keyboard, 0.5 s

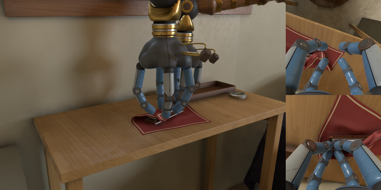R 111 255 794, -6 100 -3, -100 -6 -7, 11, tips 0 -15 179, 16 0 179, 0 16 179, -16 0 179. L 51 224 620, 0 100 0, 8 0 -100, 44, tips 0 32 178, 32 0 179, 0 -32 179, -31 0 179. Base. Camera 1059, 0 29 96, 100 1 0

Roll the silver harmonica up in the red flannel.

R> z3 ring -1 0 0
